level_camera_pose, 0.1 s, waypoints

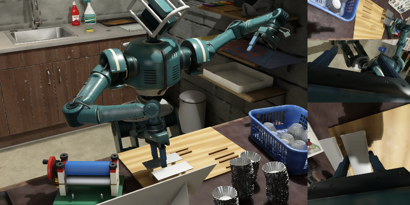R 23 783 1166, 13 96 -24, -47 27 84, 52. L 478 505 1625, -51 79 -35, -72 -61 -32, 110. Base. Camera 851, 0 42 91, 100 0 0
R506696541513596476453527584052 L620626656449579465428439468110 B500500500

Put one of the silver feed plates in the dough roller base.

R506683541513596476453527584043 L620626656449579465427439468110
